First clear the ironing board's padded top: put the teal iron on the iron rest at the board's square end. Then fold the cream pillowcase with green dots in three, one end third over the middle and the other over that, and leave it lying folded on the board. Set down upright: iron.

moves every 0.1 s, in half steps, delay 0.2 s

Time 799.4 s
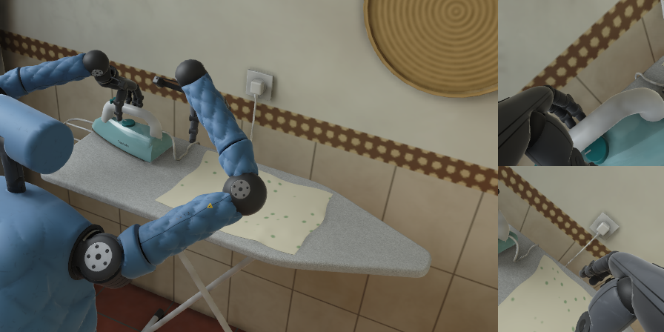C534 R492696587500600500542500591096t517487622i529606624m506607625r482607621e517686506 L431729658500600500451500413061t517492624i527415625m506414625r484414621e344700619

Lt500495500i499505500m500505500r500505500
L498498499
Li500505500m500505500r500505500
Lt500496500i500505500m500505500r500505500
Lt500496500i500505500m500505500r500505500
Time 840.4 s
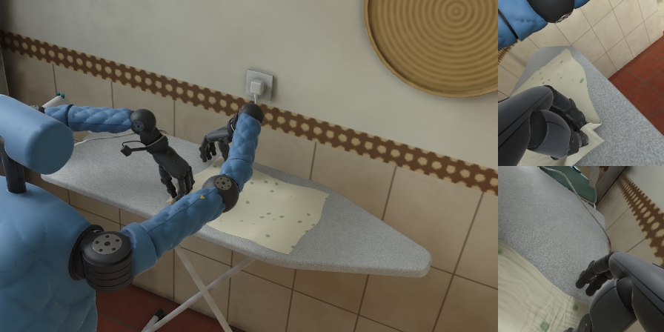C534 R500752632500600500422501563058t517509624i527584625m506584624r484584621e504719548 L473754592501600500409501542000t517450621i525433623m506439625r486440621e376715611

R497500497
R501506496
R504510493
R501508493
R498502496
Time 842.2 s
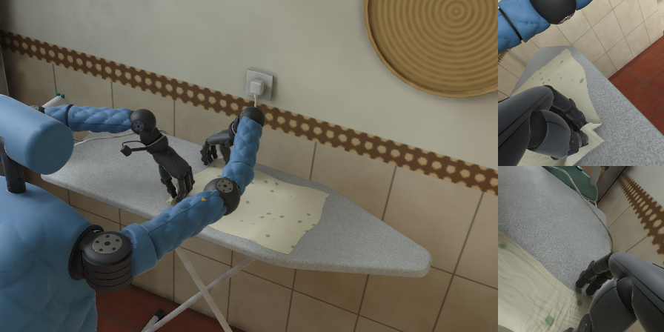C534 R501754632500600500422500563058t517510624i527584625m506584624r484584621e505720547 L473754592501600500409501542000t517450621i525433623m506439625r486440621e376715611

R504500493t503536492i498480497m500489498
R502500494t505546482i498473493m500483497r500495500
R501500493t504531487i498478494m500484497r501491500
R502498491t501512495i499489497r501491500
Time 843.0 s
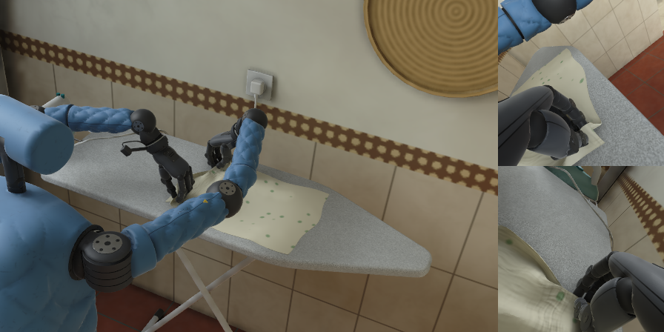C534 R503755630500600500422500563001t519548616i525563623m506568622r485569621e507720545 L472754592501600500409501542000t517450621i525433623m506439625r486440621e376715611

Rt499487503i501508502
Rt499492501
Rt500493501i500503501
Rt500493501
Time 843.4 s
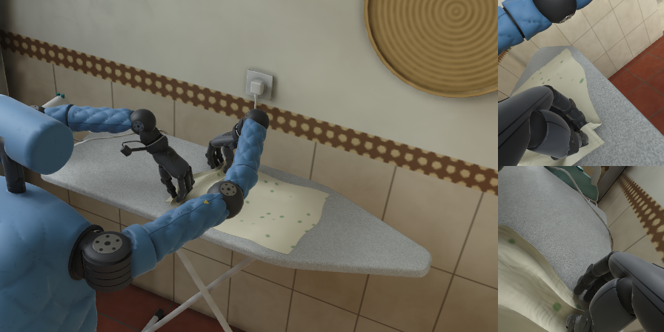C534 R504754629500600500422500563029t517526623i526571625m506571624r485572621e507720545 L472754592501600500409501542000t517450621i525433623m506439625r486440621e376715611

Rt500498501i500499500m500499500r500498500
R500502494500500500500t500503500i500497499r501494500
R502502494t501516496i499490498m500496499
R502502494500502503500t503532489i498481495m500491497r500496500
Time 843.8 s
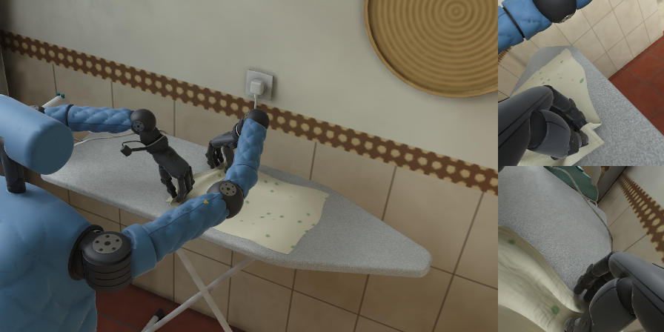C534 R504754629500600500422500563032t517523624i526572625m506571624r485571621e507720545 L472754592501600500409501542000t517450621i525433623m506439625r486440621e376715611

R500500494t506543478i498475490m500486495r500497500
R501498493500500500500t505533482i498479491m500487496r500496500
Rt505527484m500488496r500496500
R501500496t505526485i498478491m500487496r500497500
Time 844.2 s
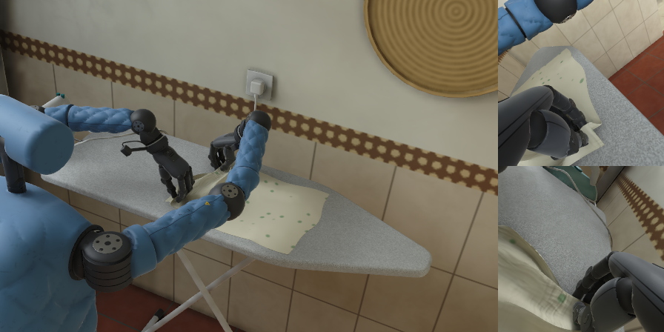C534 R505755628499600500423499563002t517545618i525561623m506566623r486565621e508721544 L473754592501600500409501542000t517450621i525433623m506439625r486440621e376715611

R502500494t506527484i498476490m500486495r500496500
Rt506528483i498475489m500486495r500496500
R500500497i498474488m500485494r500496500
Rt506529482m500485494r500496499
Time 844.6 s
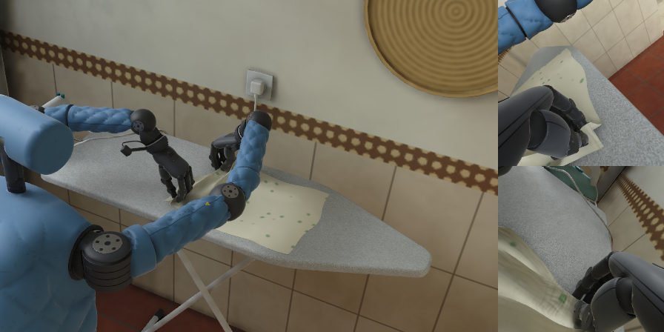C534 R506754628499600500423499563000t517546618i525561624m506564624r486561621e509721543 L472754592501600500409501542000t517450621i525433623m506439625r486440621e376715611

Ri498473488m500485494
Rm500485494
Rt506530481m500484493r500497500
Ri498472487
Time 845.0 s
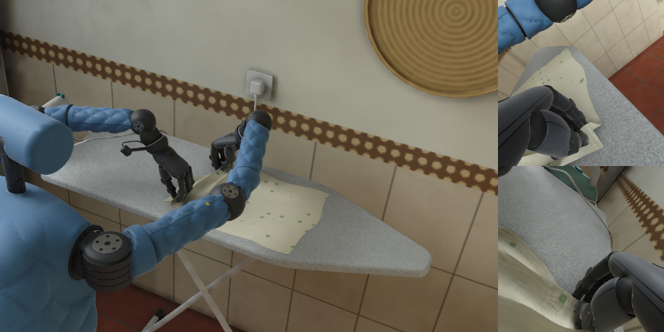C534 R506754628499600500422499563000t517546619i525561624m506563625r486558621e509721543 L472754592501600500409501542000t517450621i525433623m506439625r486440621e376715611

Rt507531480m500483493r500497500
L497502497
R489494501t507532480 L489494501
R475484508501500498500i498471486m500483492r500497500 L478482505
R454470516t507533479m500483492 L465466510m500519492
R439456522 L456450512r500501500
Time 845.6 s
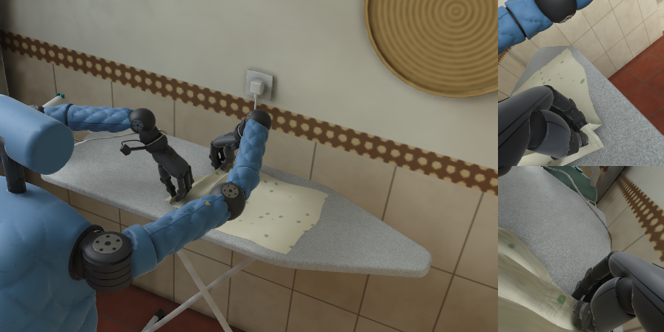C534 R505754628499600500423500563000t517546619i525561625m506562625r487556621e508721543 L471754592500600500409500542000t517450621i525434623m506438626r486440621e375714612

R432448524504500498500 L450444515
R434450525 L449446517
R434454525503500500500 L445452518499502502500e457482513
R431458525503500500500 L438460520e450486515
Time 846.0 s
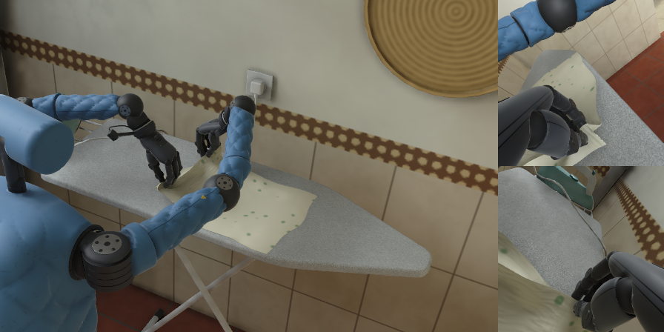C534 R492745634500600502422499563000t517546619i525561625m506562626r487554622e505717547 L462744596501600500409500542000t516449621i525434623m506438626r486440621e368711615

R428466525504500498500 L435470520e444492516
R425474525504500498500 L431480522
R423480526 L429484524
R421486524504500501500 L429490524
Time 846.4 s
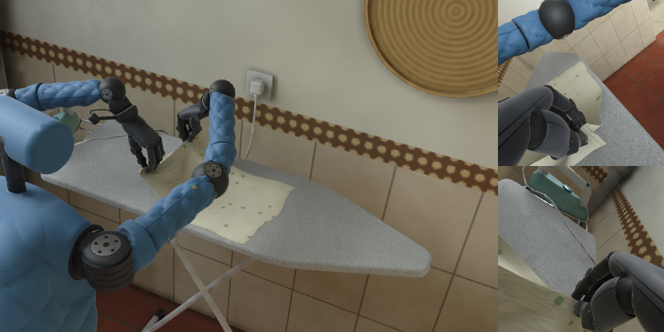C534 R478737640501600504422498563000t517546619i525561625m506562626r487554622e498712553 L449736600500600500410500543000t516449621i525434623m506438626r486441621e356707618

R421488524506500500500e458490524 L429490524
R424488524506500500500e452486528 L431490522
R424488524504500501500 L434488522
R428490522504500501500 L439490522
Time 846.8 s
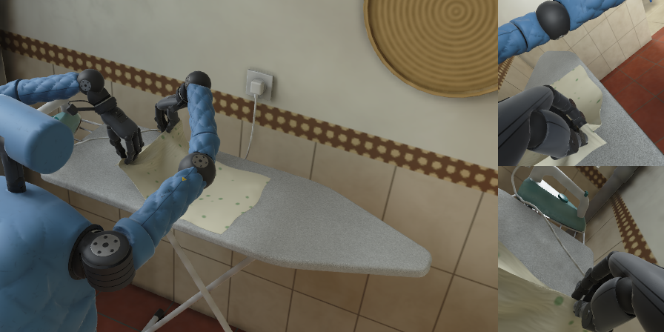C534 R461734647501600507422497563000t517546619i525561625m506562626r487554622e489710558 L434734606500600500410500543000t516449621i525434623m506438626r486441621e342708621

R443490517 L452492516e456504499
R461492509503500500500i498470486 L468494509
R480496501 L485496503
R494498498 L496498499
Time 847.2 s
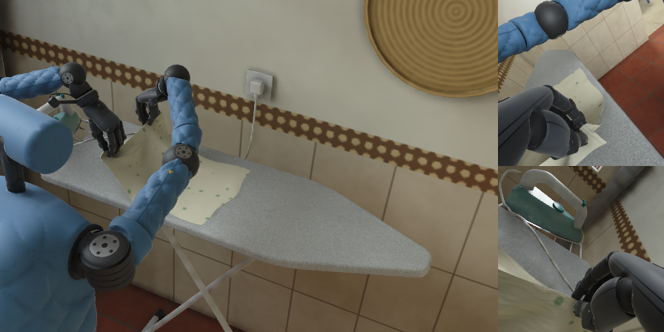C534 R447732652501600509422495563000t517546619i525561625m506562626r487554622e479708563 L422733611500600500410500543000t516449621i525434623m506438626r486441621e330709622

Rm500482492r500498499
Ri497470485
Rt507534478
Rm500482491
hold
R504498495i497469485 L503498497
hold
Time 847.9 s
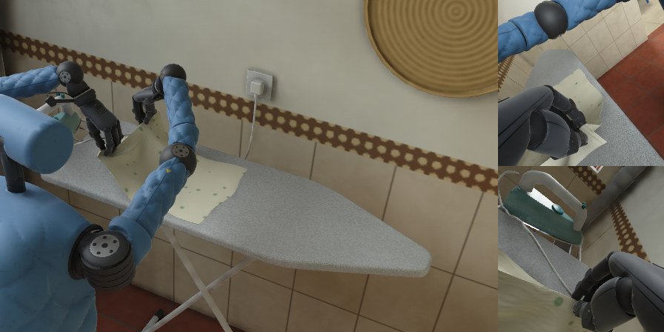C534 R445732653501600509422495563000t517546620i525561625m506562626r487553621e477708563 L421733611500600500410500543000t516449621i525434623m506438626r486441621e328709622

R502498494 L503498497
Rm500481491
hold
Rt507535477
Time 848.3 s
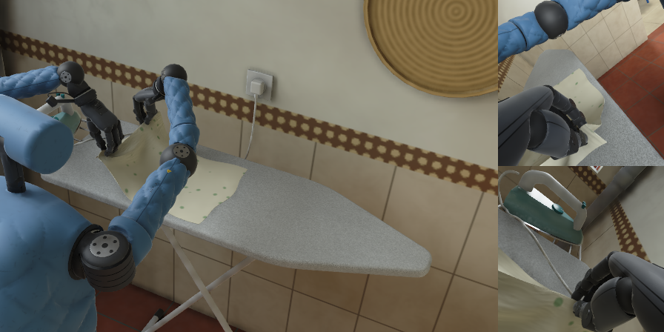C534 R446732653501600509422495563000t517546620i525561626m506562626r487553621e478708563 L421733611500600500410500543000t516449621i525434623m506438626r486441621e329709622

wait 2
R512508489497500500500r500498500 L513506490
R526518482494500500500 L530518484
R546528477494500500500 L551528475
R557532470492500501500 L563532470500498497500
R563538467492500501500 L567536465e555510500
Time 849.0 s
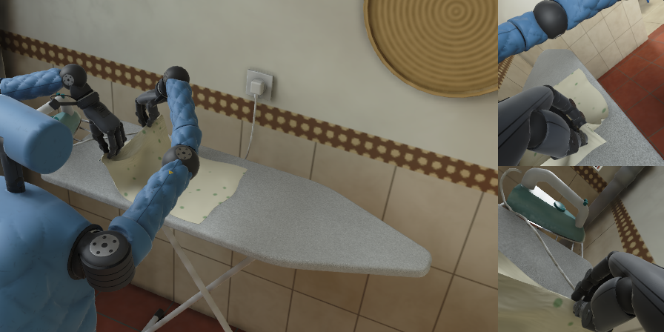C534 R449735651501600507422496563000t517546620i525561626m506562626r487552621e480709562 L424735610500600499410500543000t516449621i525434623m506438626r486441621e332710622

R557540470493500499500 L561540468e555508497
R548548475494500500500 L551546475
R535550480496500502500 L537550482
R526540485497500500500e516518493 L527540487
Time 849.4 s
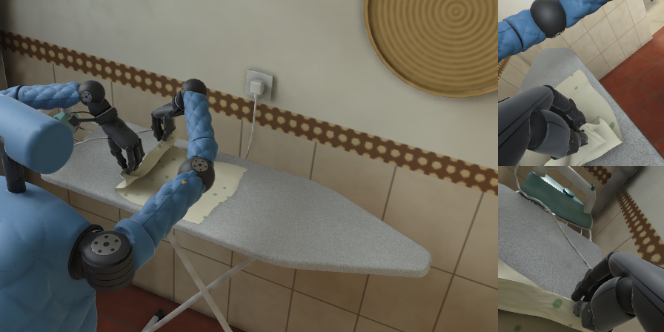C534 R462743645501600502422500563000t517546620i525561626m506562626r487552621e490715558 L438743603500600499409501542000t516449621i525434623m506438626r486441621e343712622

R519520487498500499500 L522522487
R511504491 L511508491
Lm500519491
hold
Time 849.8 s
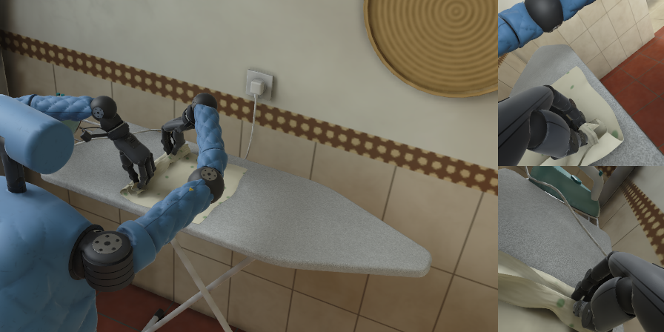C534 R468752642501600499422501563000t517546620i525561626m506562626r487552621e496719555 L445751600501600499409501542000t516449621i525434623m506438626r486441621e349716622

hold
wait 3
R496496499
hold
hold
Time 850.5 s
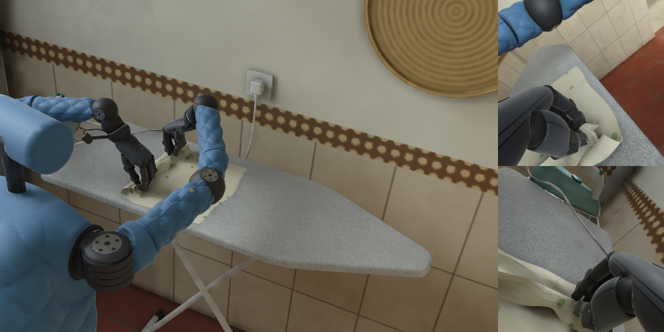C534 R469752642501600499422501563000t517546620i525561626m506562626r487552621e496719555 L446752600501600499409501542000t516449621i525434623m506438626r486441621e349716621

hold
R497490500503500505500 L496490499503500505500
R494482500505500512500 L494482500507500514500
R493474499508500518500 L492472501509500521500
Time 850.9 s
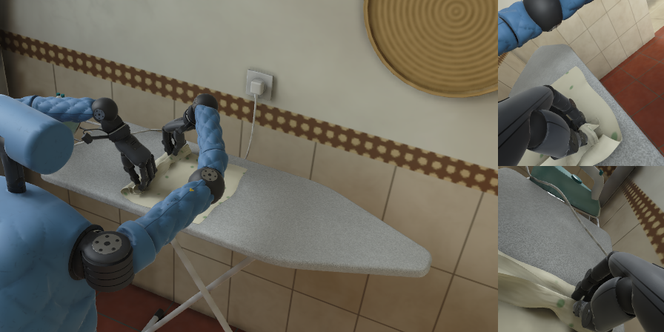C534 R468752642501600499422501563000t517546620i525561626m506562626r487552621e496719555 L446752600501600499409501542000t516449621i525434623m506438626r486441621e349716621

R493468499512500523500 L489464501512500523500
R492466501512500526500 L486462504513500525500
R490466502512500526500 L486462504512500526500
R489468504512500526500i497468484 L486464504512500526500
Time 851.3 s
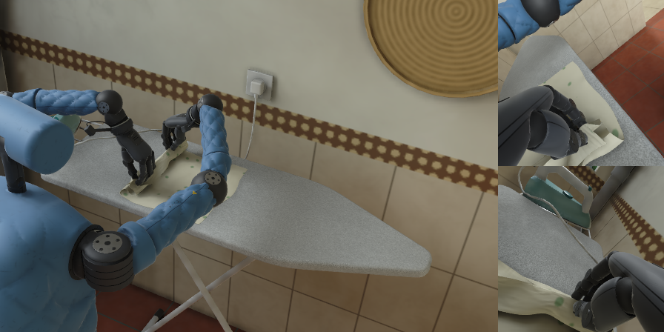C534 R467747643488599506423487563000t517546620i525561626m506562626r487552621e498721554 L443747601488599506410486542000t516449621i525434623m506438626r486441621e354709619

R486474504512500526500 L486468504512500526500e536462476
R483480504512500526500 L484476507512500526500e534466476
R480486504512500526500 L481484507512500526500e530472478
R479492506510500525500 L479488506512500526500
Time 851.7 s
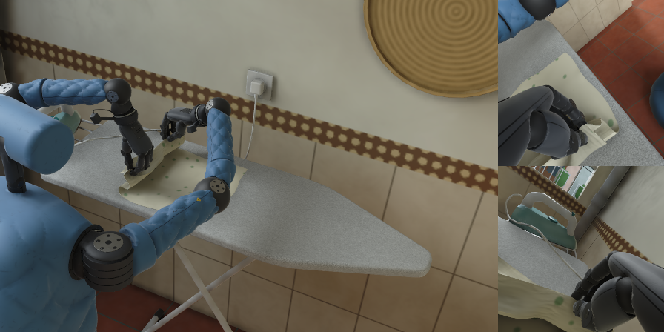C534 R464741645469594514428467560000t517546620i525561626m506562626r487552621e499725552 L440740603468594515415465539000t516448621i525434623m506438626r486441621e361699615

R478494507510500525500 L479488506510500525500
R476490506512500523500 L481488507512500523500
R476492506510500522500 L479490506512500523500
R480494504508500518500 L485492503508500518500
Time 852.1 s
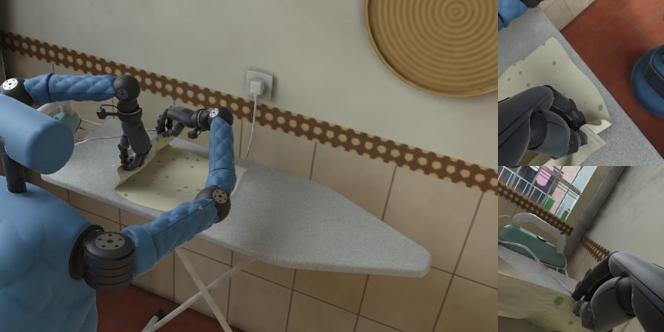C534 R459739647451585522436448557000t517546620i525561626m506562626r487552621e500731552 L435737605451584522424446536000t516448621i525434623m506438626r486441621e366694610

R487496502505500512500 L489494504505500512500
R493496499502500507500
hold
hold
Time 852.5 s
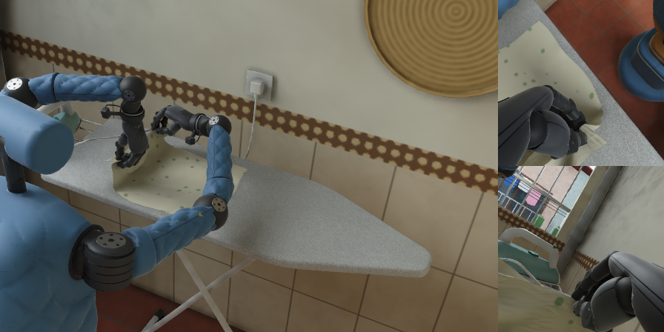C534 R456737648441576527443437553000t517547620i525561626m506562626r487552621e499737552 L432735606440575528432434532000t516448621i525434623m506438626r486441621e370692607

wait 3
L496498499
L494498498
L496498499
hold
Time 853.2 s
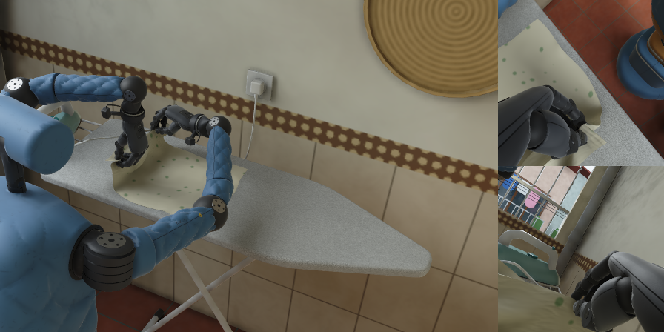C534 R455737648440575527444436553000t517547620i525561626m506562626r487552621e498737552 L432735607440575528432434531000t516448621i525434623m506438626r486441621e370692607

hold
R513496490503500500500 L515496489
R531496482 L533496481502502501500
R550504472e523500480 L552502473
R559512469498500499500 L560514470
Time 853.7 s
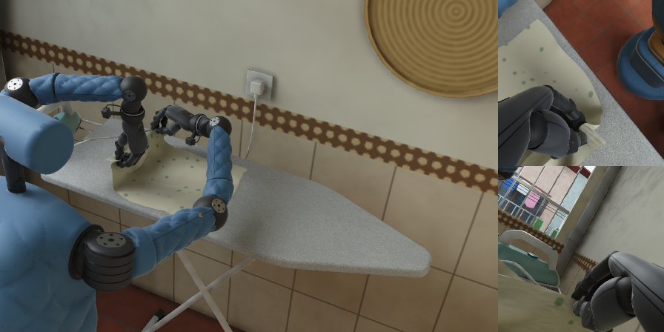C534 R456737648440575528444436553000t517547620i525561626m506562626r487552621e499738551 L433735606440575528432434531000t516448621i525434623m506438626r486441621e371692607

R560526470498500493500 L559530471
R551540475496500489500 L551542475
R534544482494500489500 L537546482e542526476
R520540486495500490500 L523544486
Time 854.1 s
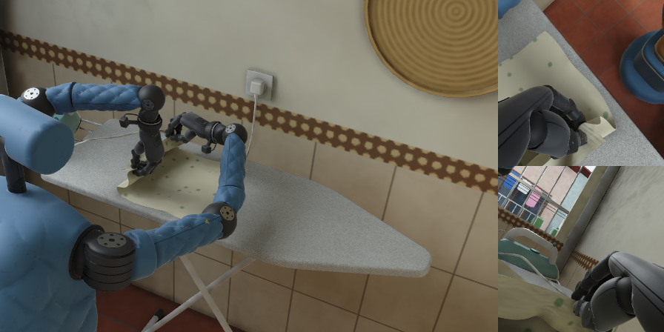C534 R469741642441576528443437553000t517547620i525561626m506562626r487552621e505739545 L445738600439574529433433532000t516448621i525434623m506438626r486441621e384695599

R512534492498500493500 L513534490
R505526494498500496500 L508528494
R501514496 L501514498
L497504497
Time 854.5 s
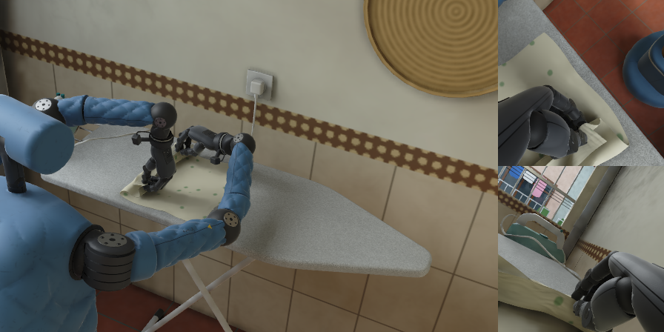C534 R475750639447581525439443555000t517547620i525561626m506562626r487552621e507741543 L452748597439574529433433532000t516448621i525434623m506438626r486441621e390700595

hold
hold
hold
hold
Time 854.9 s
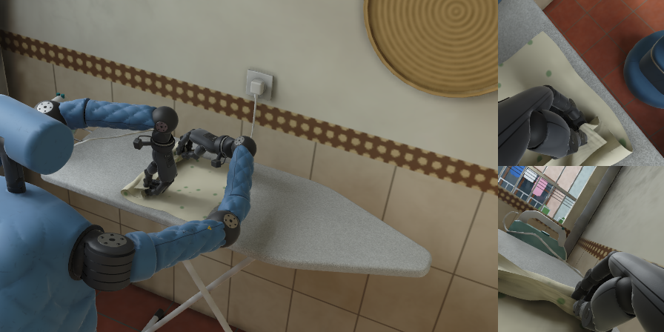C534 R476752639447581525439443555000t517547620i525561626m506562626r487552621e507742542 L453750597439574529433433531000t516448621i525434623m506439626r486441621e391701595

hold
hold
hold
R496496499494500489500t507533479i497469485 L503500497492500485500t508465475
R497494500489500480500t504520489i498478490m500487493r500504500 L507502495485500471500t505480487i499515496m500513494r500499500
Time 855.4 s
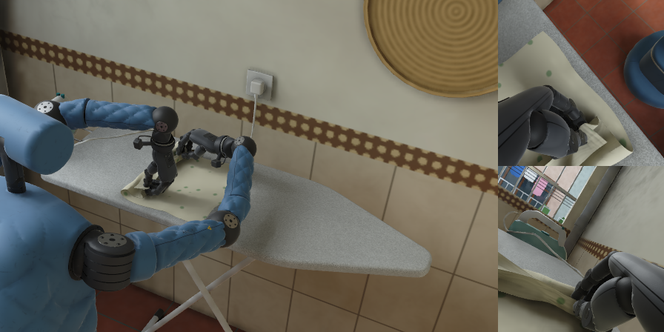C534 R476752639447581525439443555000t517547620i525561626m506562626r487552621e507742542 L453750597439574529433433531000t516448621i525434623m506439626r486441621e391701595

R497494500488500477500t501498501i499493497m500495497r499509500 L507504498483498467500t502505499i499508499m500504497r500497500
R500494497488500477500t500485504i500501499m500500498r499509500 L511502494483498467500t501520502i500503501m500499498r500496500
R502494494488500477500t500483504i500502499m500500498r499508500 L515500489485500469500t501521503e464516532
R504496495491500477500t500486503i500502500m500499499r500503500 L516498490488500471500t500518503m500498500r500499500
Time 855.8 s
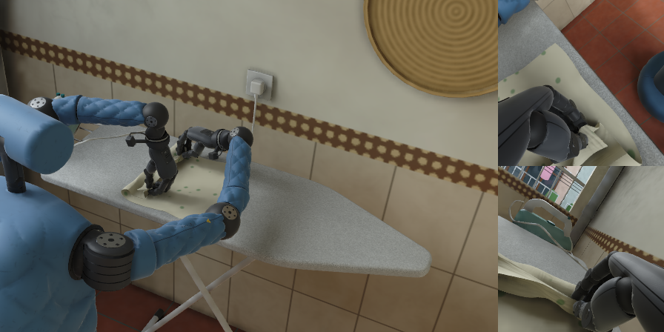C534 R476752639459589519432456559000t517545620i525560625m506563626r487557621e507737544 L455751596455587521421450537000t517453621i525437623m506439625r486439621e385702602

R507494492491500477500i500503500m500500499r500503500 L516494490488500474500t500507501m500498500r500499500
R512492489490500478500t500498500m500501500r500502500 L516496490490500475500i500499500
R519492487491500479500e496468507 L519494490490500478500t500499500
R525494487491500479500t500500499i500502500m500503500r500502500 L522494487490500481500t500502500i500496500m500497500r500497500
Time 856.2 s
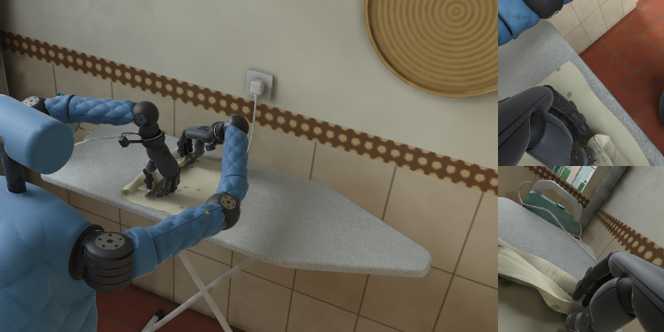C534 R479752637475596511426473562017t517529624i525563624m506562624r486563621e506731546 L460752594474596512413472541018t517472624i525437624m506437624r486436621e378706608

R530492484492500482500t500498499i500503500m500504500r500503500 L529492485492500482500m500497500r500497500
R533490481492500485500t500498500m500503500 L534490482493500484500i500497500m500497500r500497500
R539486476493500486500t500494500i501506500m500506500r499506500 L540488479495500485500t500505500i500495500m500495500r500495500
R542480473495500488500t500496500i500503500m500503500r500503500 L544482477495500488500t500503500i500497500m500497500r500497500e527496481
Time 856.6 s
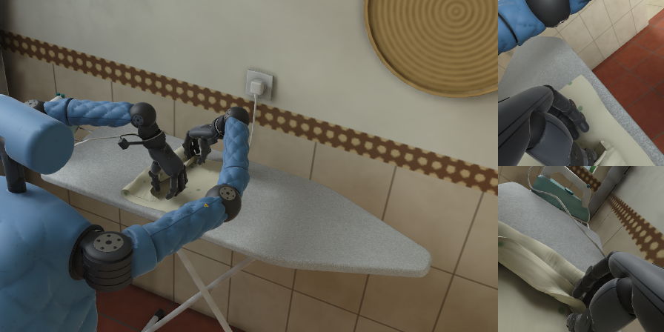C534 R486751634488599504423488563022t517528623i525566625m506566624r486566621e506724546 L467751591488599505410487542023t517473624i525434624m506434624r486434621e376709610

R543476474495500488500t500492500i501507500m500507500r499507500 L546476477495500488500t500507500i501493500m500493500r499493500e531490476
R543476474496500489500t500497500i500502500m500502500r500502500 L546474477496498489500t500502500i500498500m500498500r500498499e536496473
R541482474498498493500t500493500i501507500m500506500r499507500 L541484480t500507500i501494500m500493500r499494499e536502470
R538492474t500498500i500502500m500502500r500502500 L536494483t500502500i500498500m500498500r500498500
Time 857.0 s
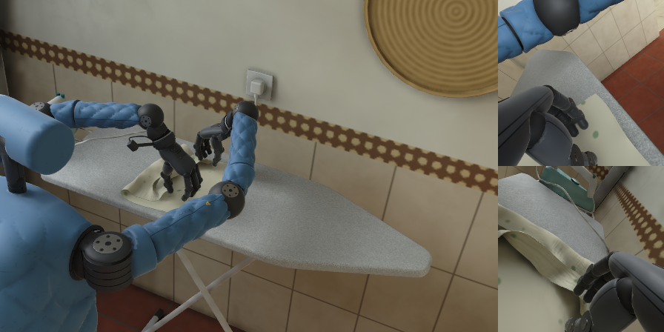C534 R496747629498600500423498563034t517521623i526572625m506572624r485572621e508720544 L478747586497600501410497542034t517478624i526428624m506428624r485428621e382709606

R535498475500494500500t500493500i501507500m500507500r499507500 L531498485t500507500i501493500m500493500r499493500
R531500474500492500500t500498500i500502500m500502500r500502500 L529500488498498499500t500502500i500498500m500498500r500498500
R526504472500490500500t500494500i501506500m500506500r499506500 L526502491t500507500i501494500m500494500r499494500
R525506474500490500500t500498500i500502500m500502500r500502500 L524506494501496498500t500502500i500498500m500499500r500498500
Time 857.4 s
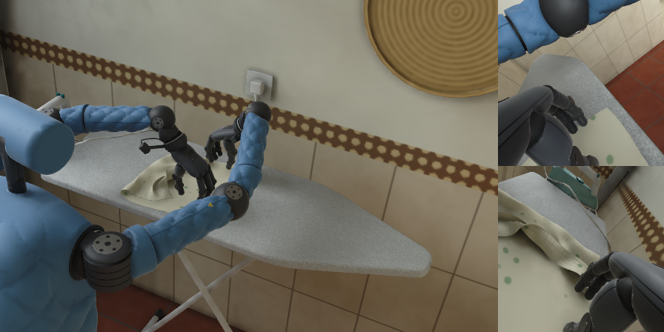C534 R505746624499600500420500561046t517516623i526578625m506578624r485578621e510719541 L486746582498600500409499542045t517484624i526422624m506422624r485422621e389709600

R521510473500488500500t500495500i500505500m500505500r500505500 L518510494501496498500t500505500i500495500m500495500r500495500
R515512476500486500500 L513510498501496498500
R507506485 L506506500t500503500
hold
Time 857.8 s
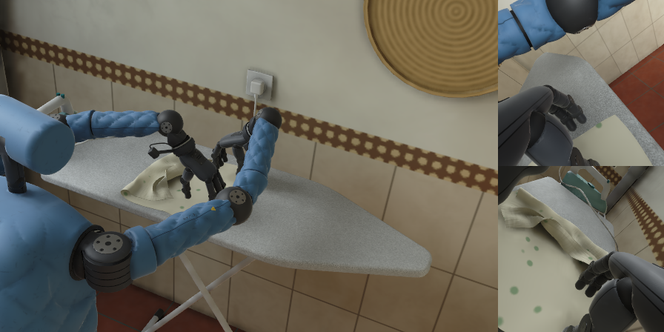C534 R511748618499600500416499554054t517512623i527582625m506582624r484583621e512720539 L492748581499600500408499539054t517488624i527418624m506418624r484418621e394710594

R495496496
hold
hold
hold
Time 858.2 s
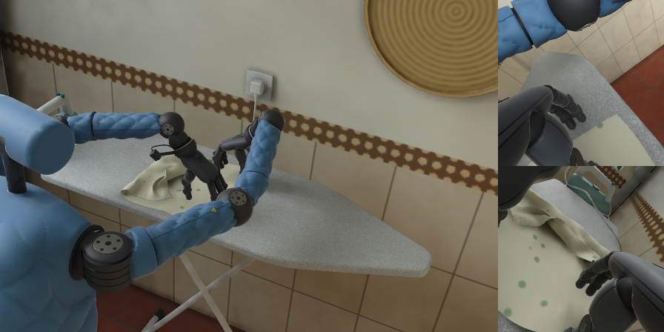C534 R511749617499600500414499552057t517510623i527584625m506584624r484584621e513720538 L492749581499600500408499539057t517490624i527417624m506416624r484416621e395711594

hold
L496496499
hold
R496498499 L496496499
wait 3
L490488502500492500500t500495500i499506500m500505500r500505500
L485480508500484500500
R494496498 L478474513500478500500t500495500m500505500r500505500
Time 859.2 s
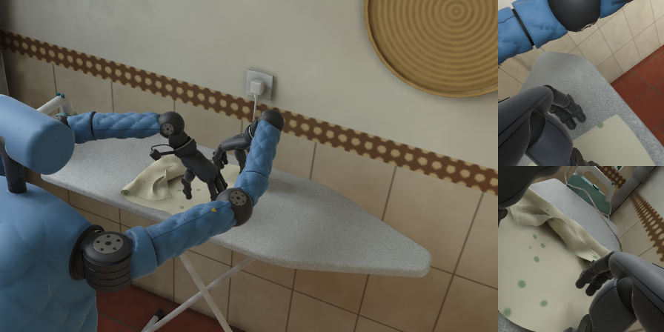C534 R511749617499600500414499552057t517510623i527584625m506584624r484584621e513721538 L492749581499600500408499539057t517490624i527417624m506416624r484416621e395711594

L474470515500472500500t500496500i500504500m500505500r500505500e470466519
R497496497 L473468516500470500500t500496500
L473468516500470500500t500495499i500503500m500501500
L473476519500470500500t501482497i499510499m500504499
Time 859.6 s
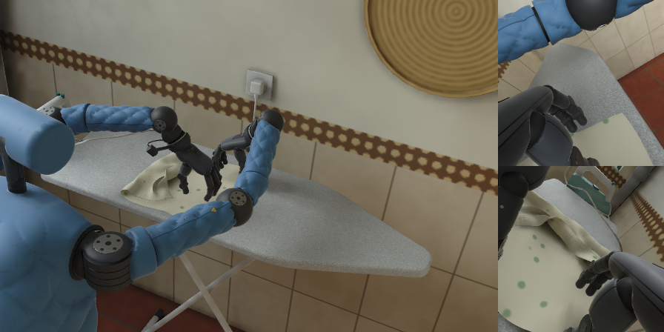C534 R511749617499600500414499552057t517510623i527584625m506584624r484584621e513721538 L489744584499600500403499523045t517484624i526423624m506422624r485423621e390705598

L472486523500470500500t500497500i500501500m500501500
L469492524500468500500t500505501i500497501
L469492524500468500500i500495501
L469492524500470500500i500498500
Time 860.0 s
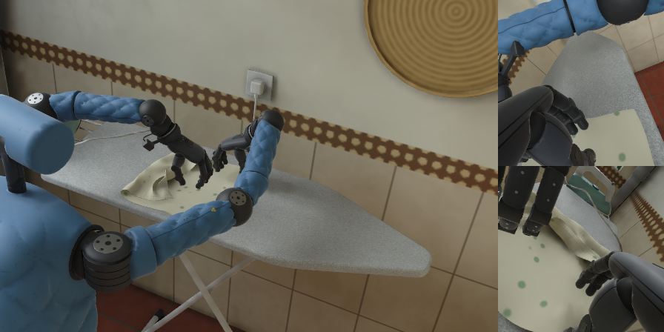C534 R511749617499600500414499552057t517510623i527584625m506584624r484584621e513720538 L483740589499600500400499501028t517473622i526430624m506426624r485425621e383698601

L469494524500470500500
L471494525500470500500e480498514
L471496525500470500500
L469496524500470500500
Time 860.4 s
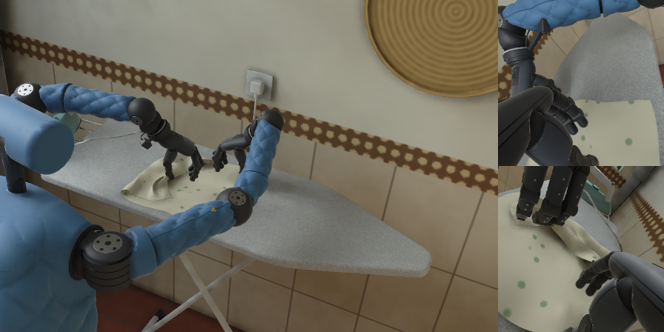C534 R511749617499600500414499552057t517510623i527584625m506584624r484584621e513720538 L477739594500600500403499477040t517482624i526425625m506425624r485425621e377693604

L469492524501468498500
L470494522501470498500
L472496523500472500500
L477496517500478500500
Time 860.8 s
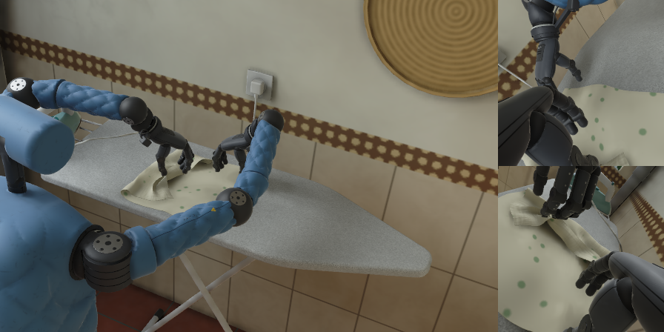C534 R511749617499600500414499552057t517510623i527584625m506584624r484584621e513721538 L471738600500600500411500455040t517482624i526425625m506425624r485425621e372690605

L484494510500484500500
L490496505
hold
hold
